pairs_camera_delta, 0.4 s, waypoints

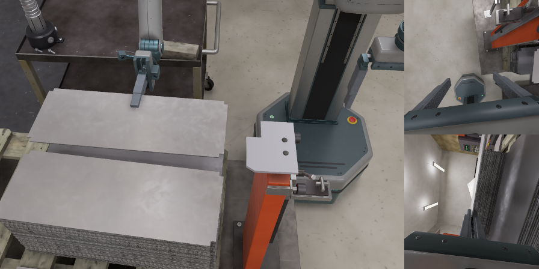R -192 -84 1112, -10 79 -61, 0 61 79, 4. L 399 -72 867, 0 60 80, -100 -5 4, 128. Camera 1195, 0 -60 -80

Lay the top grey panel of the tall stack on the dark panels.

R: position x=+5 y=+10 z=+98 rotation rx=-0.8 ry=+0.8 rz=+1.0 grip=-4 | L: position x=+0 y=+0 z=+0 rotation rx=-0.1 ry=+0.0 rz=+0.0
